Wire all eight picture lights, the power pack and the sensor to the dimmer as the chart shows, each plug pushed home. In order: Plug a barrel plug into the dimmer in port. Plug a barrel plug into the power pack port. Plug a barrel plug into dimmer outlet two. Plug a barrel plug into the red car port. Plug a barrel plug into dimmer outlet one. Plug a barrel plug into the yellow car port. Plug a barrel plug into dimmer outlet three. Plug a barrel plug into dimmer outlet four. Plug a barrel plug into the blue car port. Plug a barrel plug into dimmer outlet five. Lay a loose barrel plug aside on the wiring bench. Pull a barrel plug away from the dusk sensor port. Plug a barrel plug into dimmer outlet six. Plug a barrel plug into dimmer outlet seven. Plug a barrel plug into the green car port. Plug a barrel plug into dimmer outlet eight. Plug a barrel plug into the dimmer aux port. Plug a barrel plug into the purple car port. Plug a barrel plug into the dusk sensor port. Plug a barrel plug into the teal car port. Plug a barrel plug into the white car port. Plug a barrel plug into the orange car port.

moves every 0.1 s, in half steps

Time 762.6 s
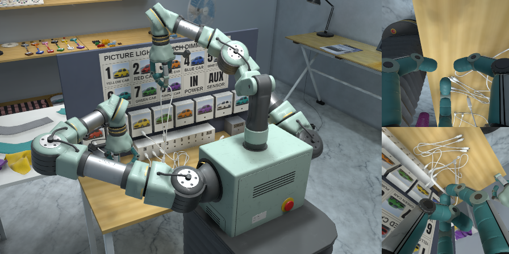C528 R475624577505600505431506428017t500529601i509504647m491505647e535594557 L439687528500600500417500555028t500522632i519489633m481489632e409631465

R513486480
R514492485t500500501
hold
hold
R504500499
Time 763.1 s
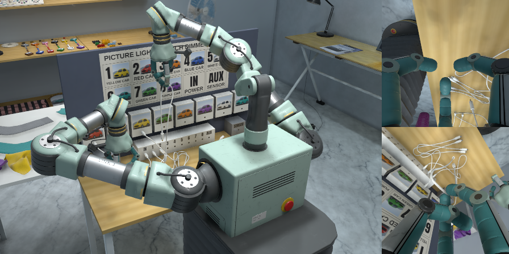C528 R477623575505600505431507428017t500529602i509504647m491505647e537592557 L439687528500600500417500555028t500522632i519489633m481489632e409631465

hold
Rt500500499
hold
hold
L502496499
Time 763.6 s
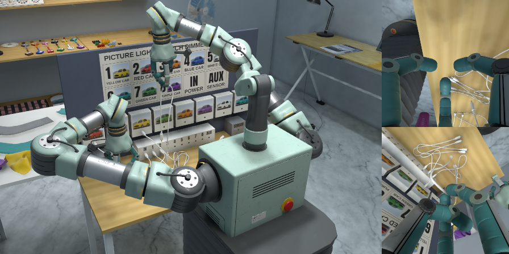C528 R477623575505600505431507428017t500529601i509504647m491505647e537592557 L439687528500600500417500555028t500522632i519489633m481489632e409631465

hold
Rt500500501
hold
hold
hold
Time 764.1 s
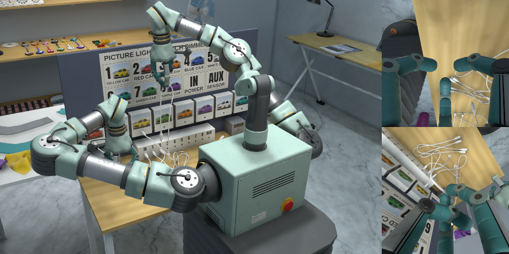C528 R477623575505600505431507428017t500529602i509504647m491505647e537592557 L439687528500600500417500555028t500522632i519489633m481489632e409631465

hold
Rt500500499
hold
hold
hold
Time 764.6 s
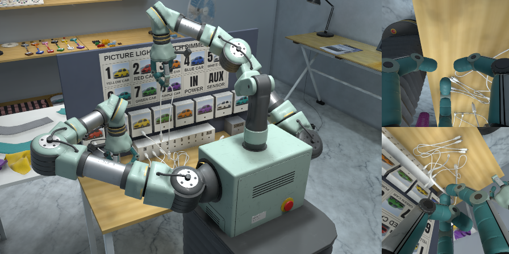C528 R477623575505600505431507428017t500529601i509504647m491505647e537592557 L439687528500600500417500555028t500522632i519489633m481489632e409631465

hold
Rt500500501
hold
hold
hold
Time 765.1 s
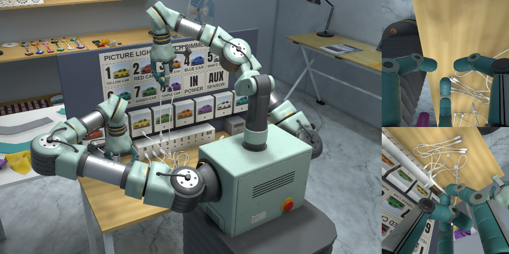C528 R477623575505600505431507428017t500529602i509504647m491505647e537592557 L439687528500600500417500555028t500522632i519489633m481489632e409631465

hold
Rt500500499
hold
hold
hold
R513500497500496500500
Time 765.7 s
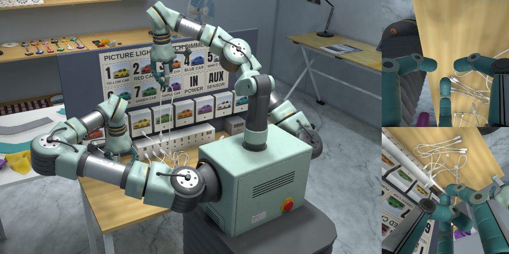C528 R477623575505600505431507428017t500529601i509504647m491505647e537592557 L439687528500600500417500555028t500522632i519489633m481489632e409631465

R524502493502492499500t500500501
R539504491505488497500
R545506490505486497500
R550508489505484497500
R548510488503482497500
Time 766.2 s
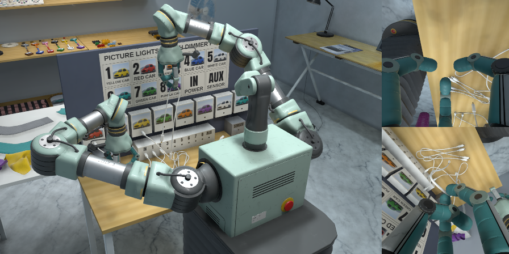C528 R485625573506599509439511421017t500529602i509504647m491505647e547590563 L439687528500600500417500555028t500522632i519489633m481489632e409631465

R546510488503482497500t500500499
R546510488503482497500t500499498e539502534
R546512488502484499500
R548512488502484499500
R548514487500484500500t500500501
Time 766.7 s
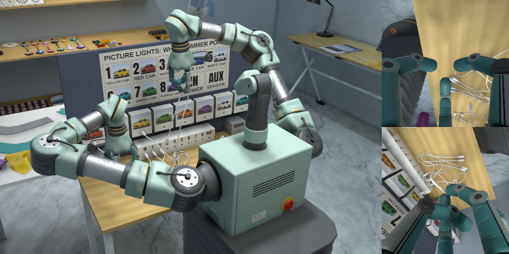C528 R494628571506599512450514414016t500528600i509504647m491505647e557589571 L439687528500600500417500555028t500522632i519489633m481489632e409631465

R548514487500482500500
R547516484501484502500t500501502
R544516486503484505500
R542518485503484507500t500500501
R542518485502484509500
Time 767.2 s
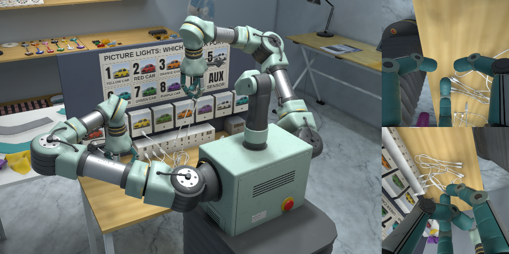C528 R504632568501599514462514409016t500528603i509504647m491505647e567592578 L439687528500600500417500555028t500522632i519489633m481489632e409631465

R542520485504484511500t500500499
R540522485504486511500t500500498
R540524485504486511500
R538524486503486513500
R534520487503486513500t500500501
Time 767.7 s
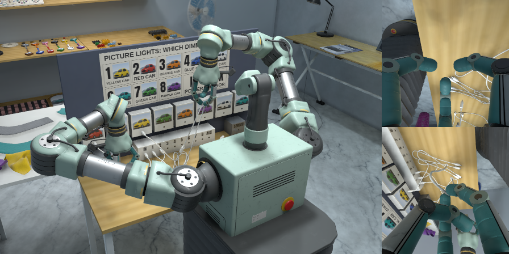C528 R512637565490598517471514405016t500528601i509504647m491505647e577598585 L439687528500600500417500555028t500522632i519489633m481489632e409631465

R529516490502490511500
R518508492
Rt500500501
hold
hold
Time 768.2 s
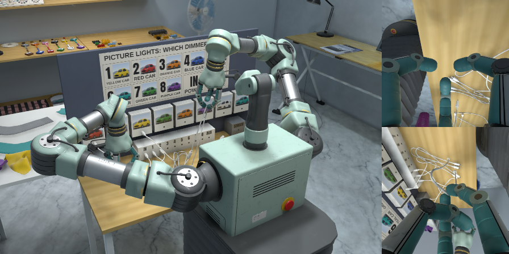C528 R514639564486598517474513404016t500528602i509504647m491505647e581601588 L439687528500600500417500555028t500522632i519489633m481489632e409631465

Rt500500499
Rt500500498
hold
hold
Rt500500501
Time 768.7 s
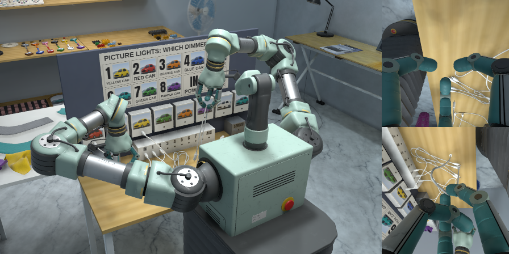C528 R514639564486598517474513404016t500528600i509504647m491505647e581601588 L439687528500600500417500555028t500522632i519489633m481489632e409631465

hold
Rt500500502
hold
hold
hold
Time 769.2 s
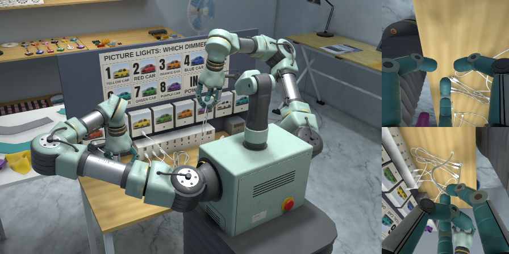C528 R514639564486598517474513404016t500528603i509504647m491505647e581601588 L439687528500600500417500555028t500522632i519489633m481489632e409631465

Rt500500498
hold
hold
hold
Rt500500501
